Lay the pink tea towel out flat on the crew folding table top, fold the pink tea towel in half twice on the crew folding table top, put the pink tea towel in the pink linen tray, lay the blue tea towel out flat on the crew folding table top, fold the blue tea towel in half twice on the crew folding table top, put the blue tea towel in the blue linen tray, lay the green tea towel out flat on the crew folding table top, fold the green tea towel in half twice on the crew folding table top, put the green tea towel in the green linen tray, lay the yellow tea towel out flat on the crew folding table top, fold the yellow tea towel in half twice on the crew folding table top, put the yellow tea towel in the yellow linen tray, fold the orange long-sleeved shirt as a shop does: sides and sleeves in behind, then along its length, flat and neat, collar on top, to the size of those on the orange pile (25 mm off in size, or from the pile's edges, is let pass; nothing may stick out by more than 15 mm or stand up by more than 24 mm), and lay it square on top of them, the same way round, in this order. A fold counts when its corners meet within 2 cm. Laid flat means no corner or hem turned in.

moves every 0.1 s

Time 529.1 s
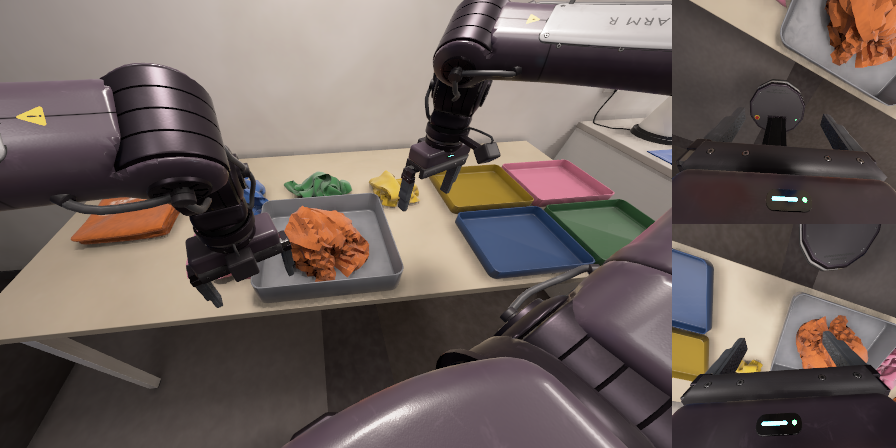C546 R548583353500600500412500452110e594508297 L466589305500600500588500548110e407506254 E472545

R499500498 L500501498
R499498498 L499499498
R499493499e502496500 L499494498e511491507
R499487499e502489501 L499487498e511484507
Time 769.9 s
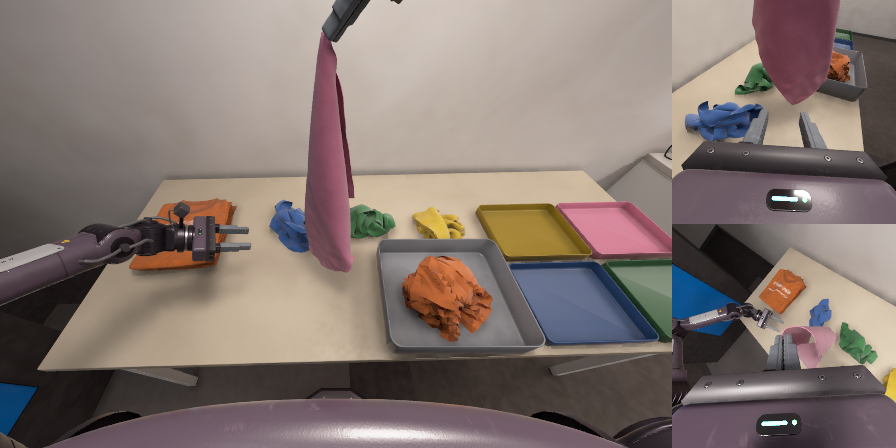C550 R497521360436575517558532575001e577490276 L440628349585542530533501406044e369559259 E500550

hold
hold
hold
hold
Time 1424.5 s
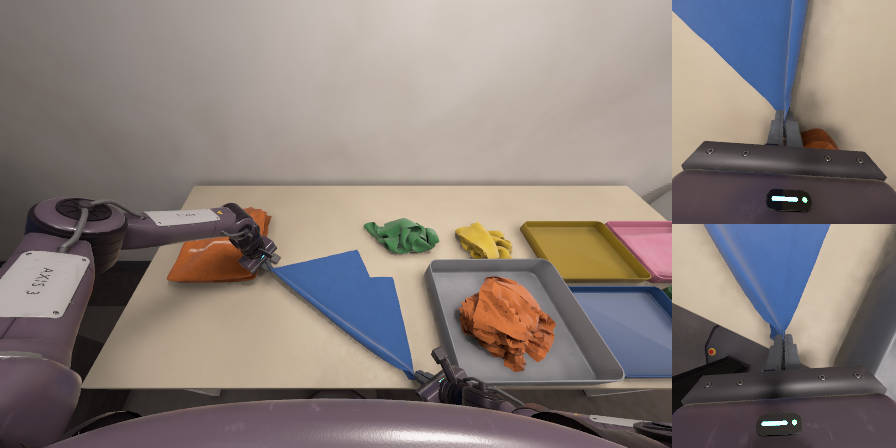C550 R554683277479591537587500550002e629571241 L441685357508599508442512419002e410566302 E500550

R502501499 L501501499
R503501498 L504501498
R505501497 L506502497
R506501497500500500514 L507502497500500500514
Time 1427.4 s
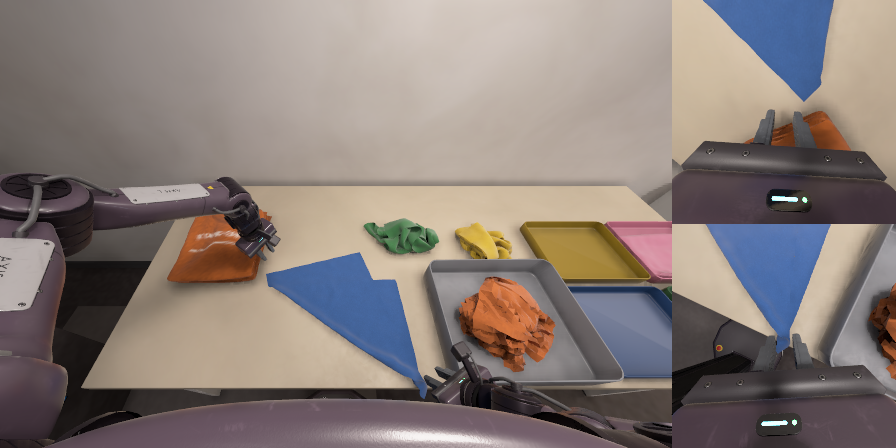C550 R556662275479591537587500550024e632552238 L444667360508599508442512419026e406556302 E500550

R496497504499505501497 L502499500500499500504
R493494509497510501507 L504497500
R491492513496514502504 L505496501
R489492515496516502500 L506495501
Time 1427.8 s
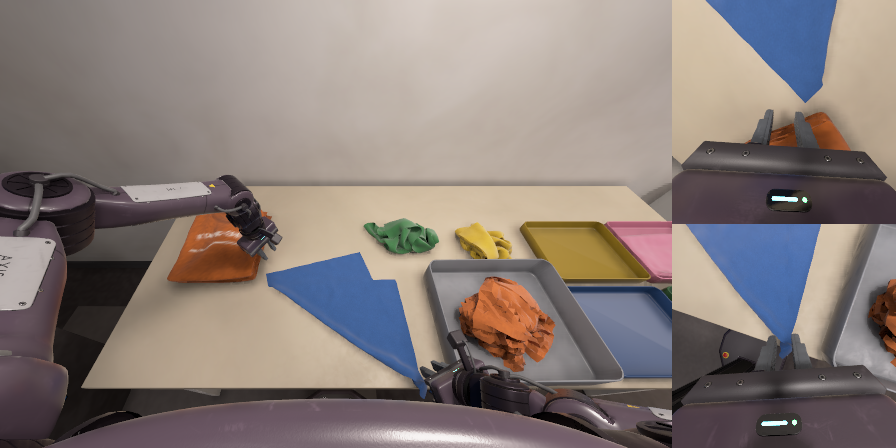C550 R554660278482591536592503540021e632554239 L445666361508599508443511419030e407555302 E500550

R490493515496516502504 L507495501500499500500
R494496509498510501500 L508495501
L507495501499499501500
R500501498 L504497500500499501503
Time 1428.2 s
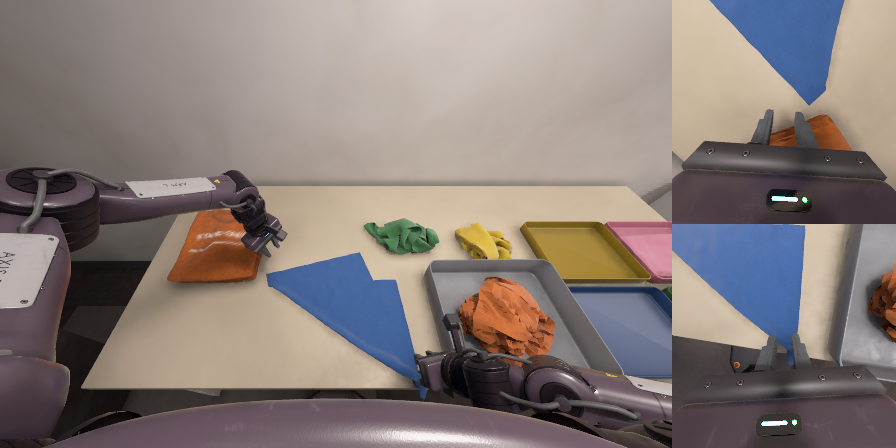C550 R551657283486593535597506522021e631559241 L449663362507599508444510418030e409554303 E500550

R500501498500500500500
hold
hold
L499501499500500500503
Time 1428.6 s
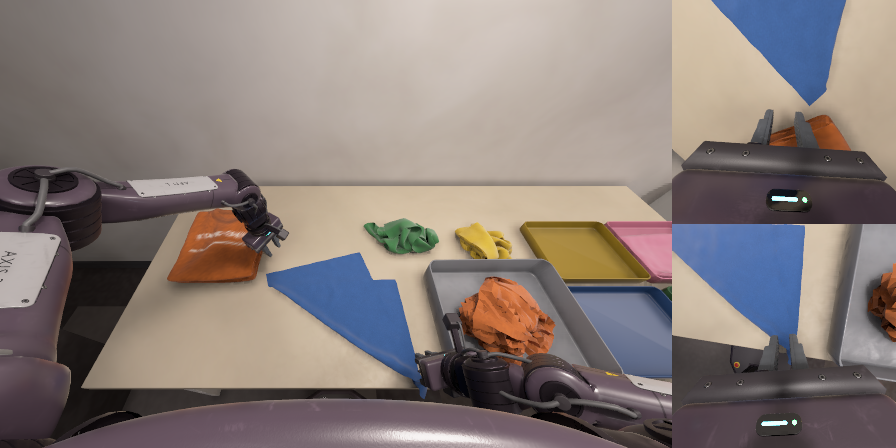C550 R551657283486593535597506522015e631559241 L449663362507599508444511418030e409554304 E500550

L500500499500500500503
L500500499500500500496
hold
hold
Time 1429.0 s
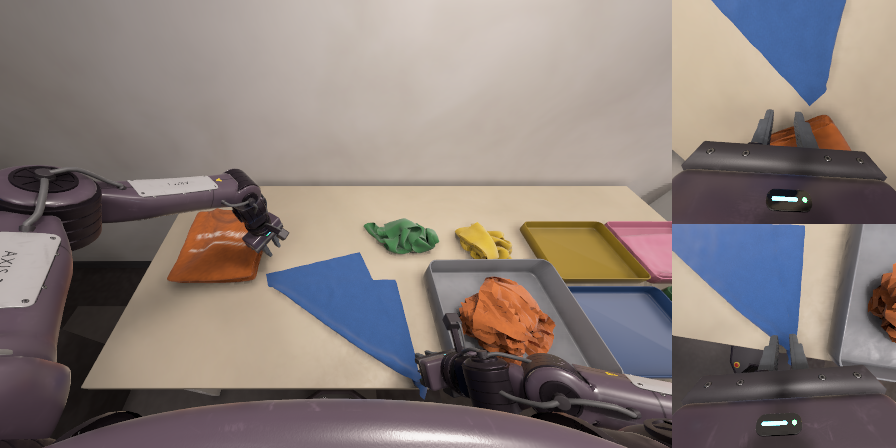C550 R551657283486593535597506522015e631559241 L449663362507599508444511418029e409554304 E500550

hold
hold
B500497500
B500488500
B500475500
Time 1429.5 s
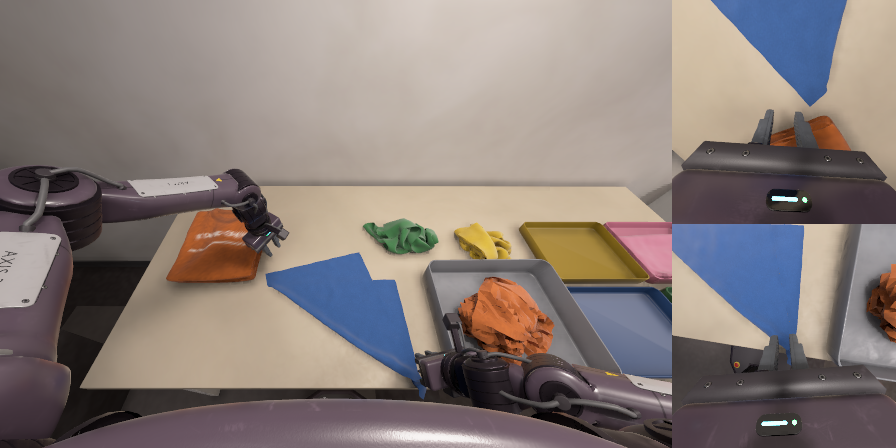C550 R552657283486593535597506522015e633559241 L450663362507599508444511418029e411554304 E500550

B500462500
B500454500
B500449500
B500448500
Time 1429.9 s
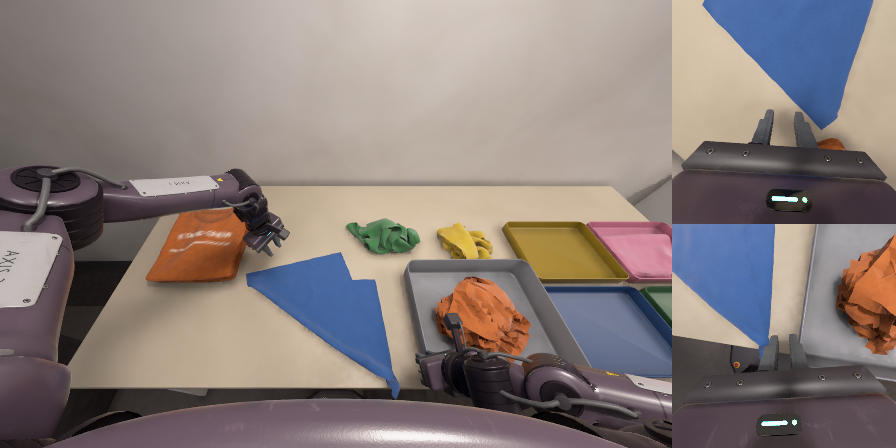C550 R552657284486593535597506522015e634558241 L450663362507599508444511418029e413554304 E500550

B500451500
B500459499
B500469500
B500482500
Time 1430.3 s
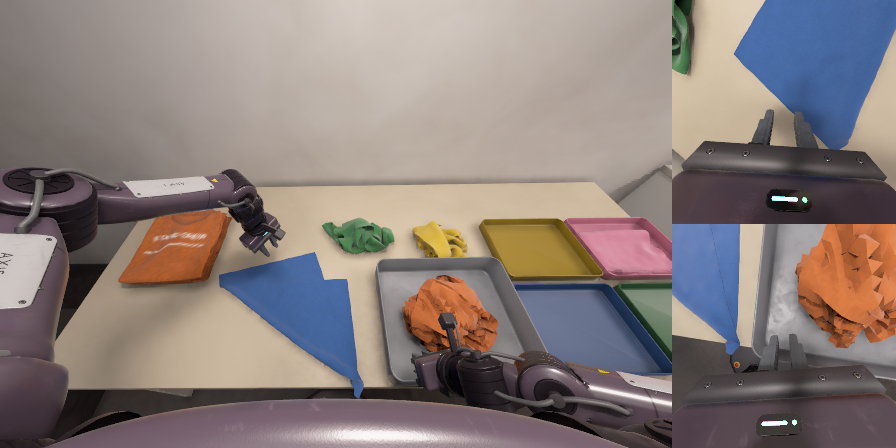C550 R546658284485592535597507522015e625561243 L444662362506599508444510418029e402554303 E500550

hold
hold
hold
hold
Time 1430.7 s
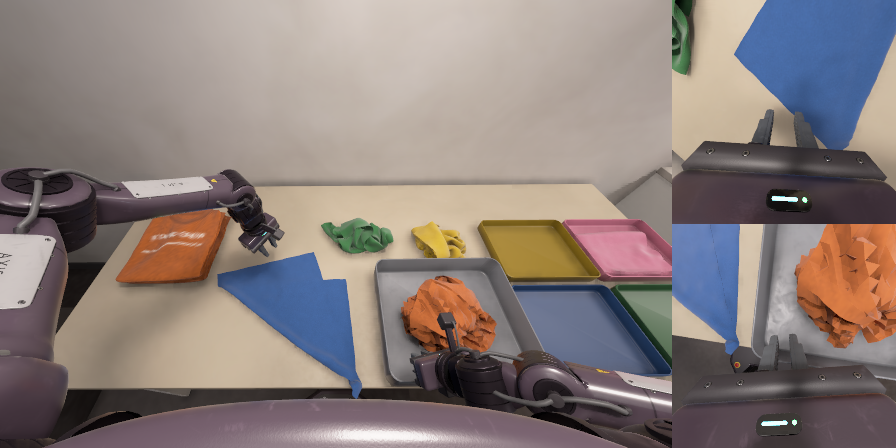C550 R547657284486593535597506522015e627561243 L445663362507599508444511418029e404554303 E500550

R501502499
hold
hold
hold
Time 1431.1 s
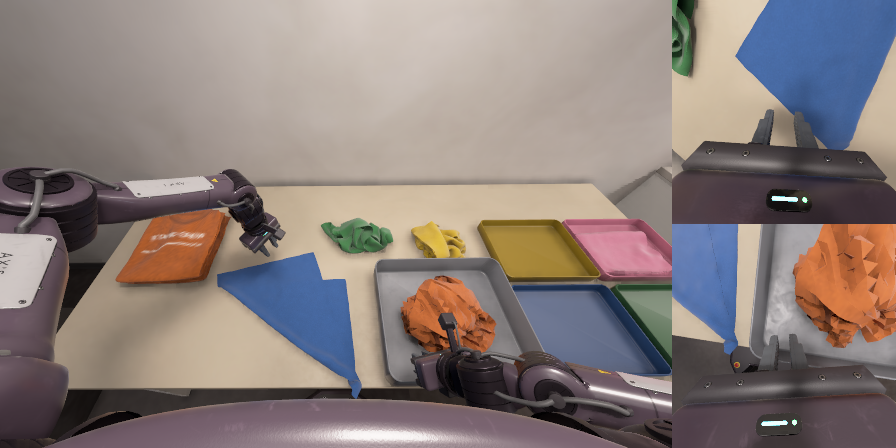C550 R548657284486593535597506522015e627561242 L445662362507599508444511418029e404554303 E500550

hold
hold
hold
R499506499e502495496 L499506499e507505503
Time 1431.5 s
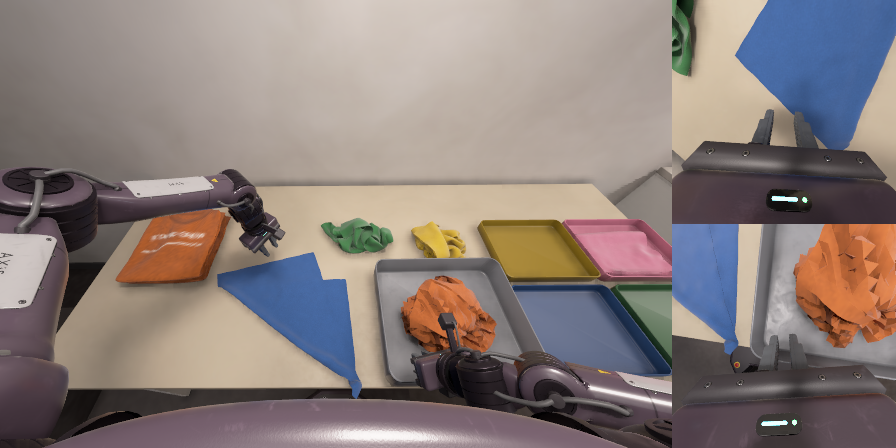C550 R548657283486593535597506522015e627561242 L445662362507599508444511418029e404554303 E500550

R499515499e502503496 L499515499e506513503
R498522499e501510496 L499522499e506520503
R498526500e501513497 L499526499e508521504
R498524499e501511498 L499524499e507519504
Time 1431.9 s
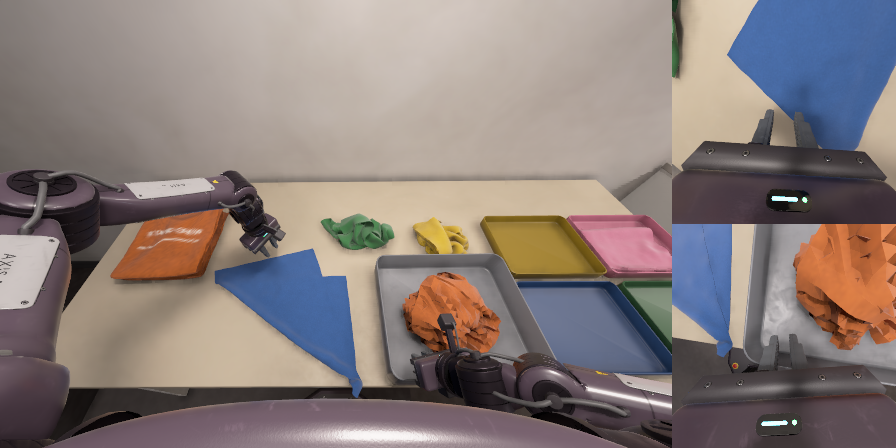C550 R548658283486593535597506522015e627563242 L445663362507599508444511418029e404556303 E500550

R499521499e502509497 L500520499e506518503
R499521499e502510496 L499520500e506519503
R499521499e502511496 L499521499e506519503
R498517499e502508496 L499517499e504517503
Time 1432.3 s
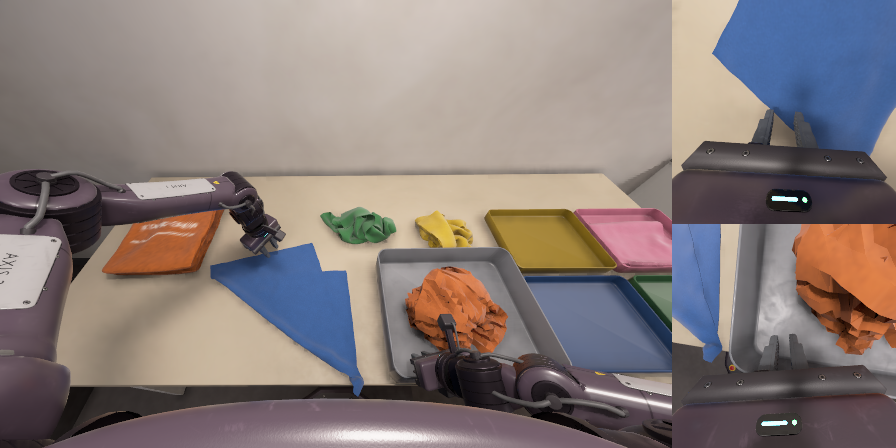C550 R548659284486593535597506522015e627561242 L445664362507599508444511418029e405555304 E500550

R498509499e502501496 L499509499e504510502
hold
hold
hold
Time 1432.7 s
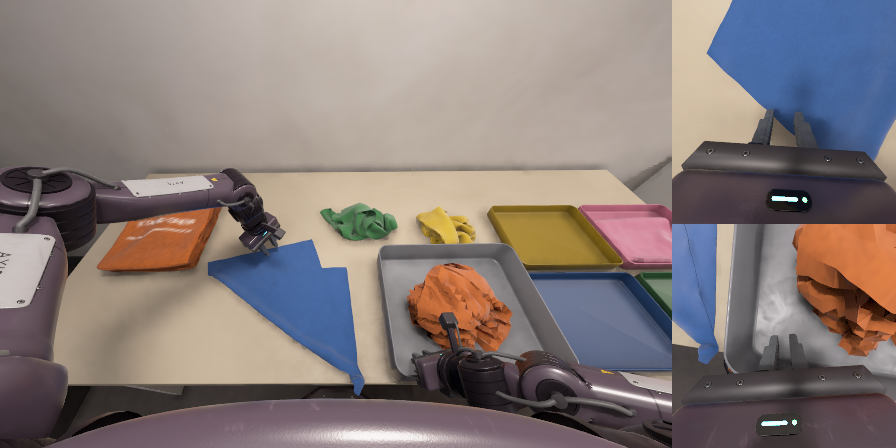C550 R548657283486593535597506522015e627560242 L446662362507599508444511418029e404554303 E500550

hold
R497502500498500499500 L500501500
R496502501496500499500 L500499500500500500505
R494500503494501498500 L500498500500499500500
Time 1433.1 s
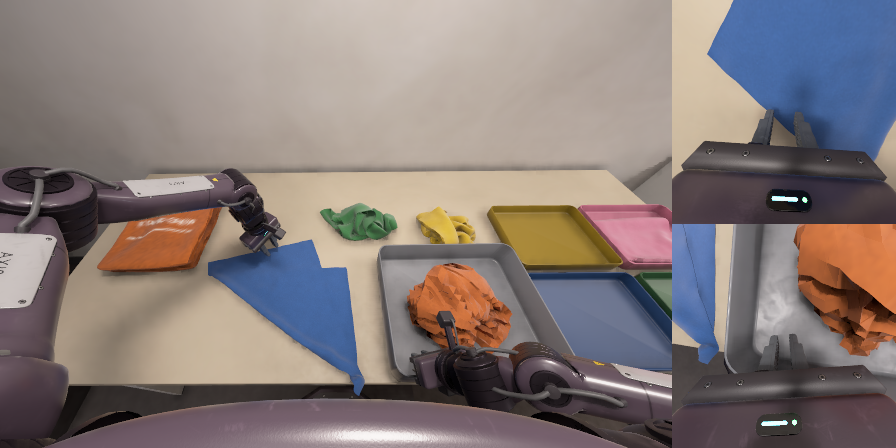C550 R547657284486594533597506522015e627562244 L446662362507599508444510418029e404554304 E500550

R494500504492501497500 L501496500
R494499506490501495500e489525530 L501495499500499501503
R494499506487502494500 L500495499499498501500
R494498507487503494500 L501495500
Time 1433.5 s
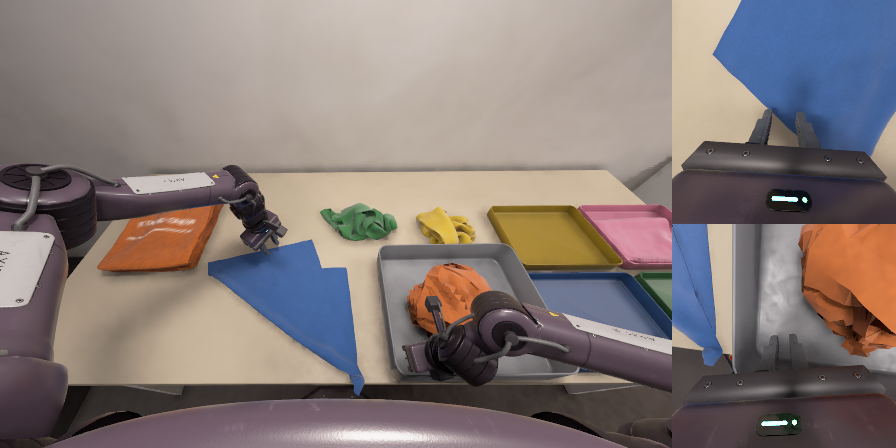C550 R545657286492598519598504520015e620576257 L446659362506600508446509416032e405553304 E500550

R494497506489502495500e485508533 L501495501500499500500
R494495505490502495500e490488535 L501495500
R495493505492504496500e493477533 L502496499
R494490506493505498500e496473526 L504496499500499500500
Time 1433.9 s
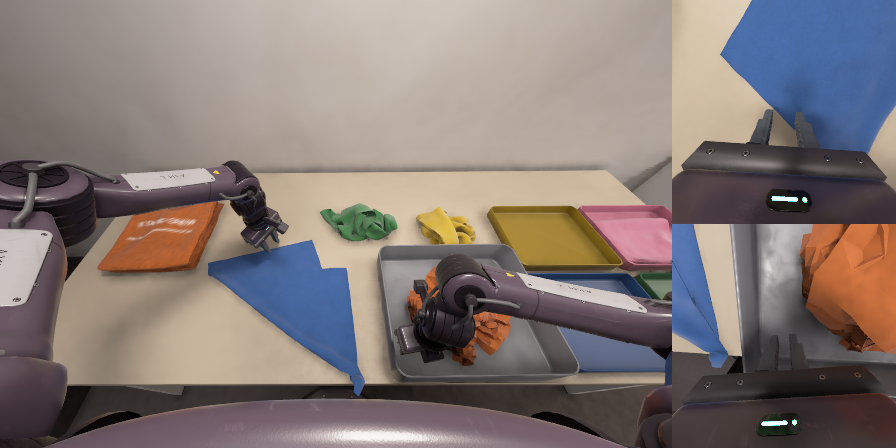C550 R544654289499600505599500515015e613576275 L448657363506600508447509416032e405552304 E500550

R494489507494506499500e499475517 L505496500500499500505
R494487508496507499500e500476510 L505495502500500500500
R495486507496507499500e502478506 L505496502
R495486507496507500500e503479505 L505497501
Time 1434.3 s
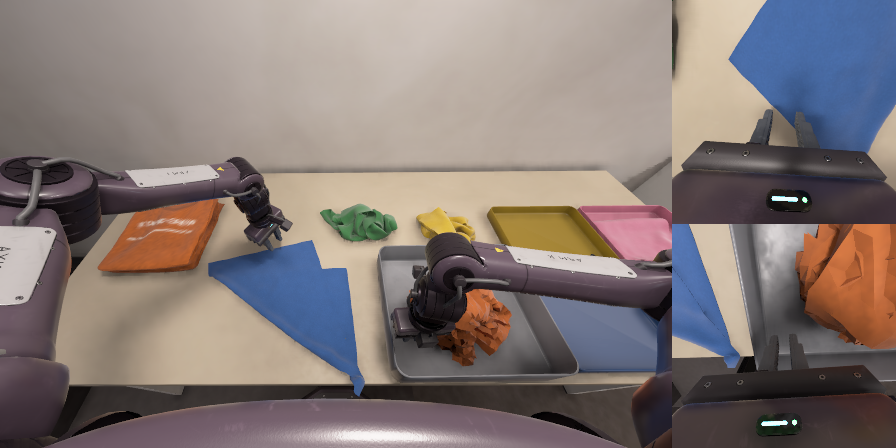C550 R542649293500600498600500505015e609568284 L450656364505600507447509415032e407551305 E500550

R494487507497507500500e503481504 L505497501500500500505
R492488507497508500500e501482503 L505496501500500500497
R490491509498511500500e498483504 L506496502
R487494511500513499500e497485506 L507498502499499501500
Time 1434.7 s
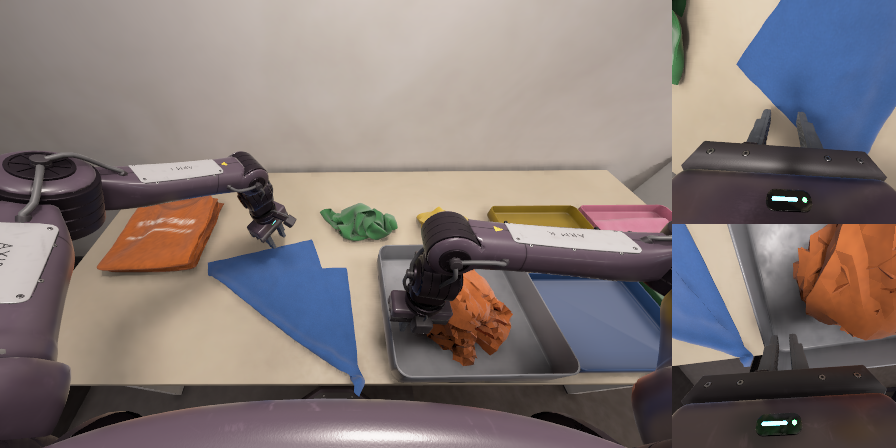C550 R539643296499600494600500491015e607559289 L453653365505600507447509416036e409550305 E500550

R485496511501514499500e495486507 L507498503
R484498512501515499500e494486508 L508497503500499501500
R484499511502516499500e494487507 L508498502500499501500
R483498511502516500500e493487506 L509496503499499501500
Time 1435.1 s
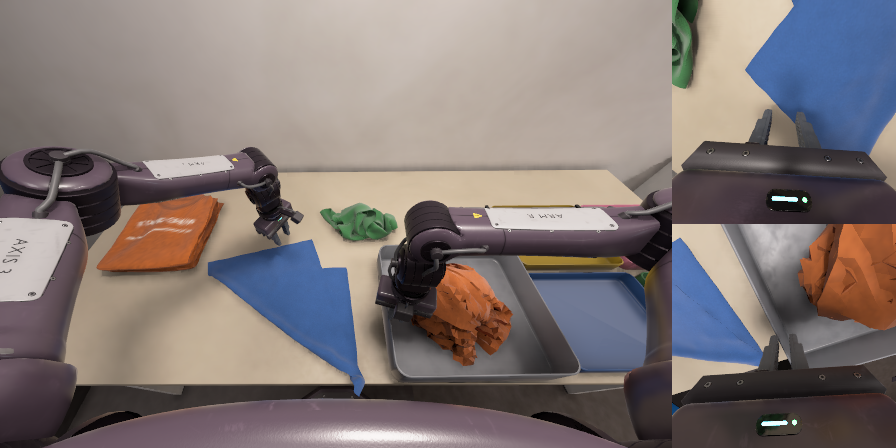C550 R533642302500600495595499469015e600554296 L457652366503600506449507415034e413550307 E500550

R483498512502515500500e493486506 L509496503
R484499513501515499500e492487507 L508497502499499501500
R483498512501515499500 L507496503
R483498512502515499500e492485505 L508497503500499501500
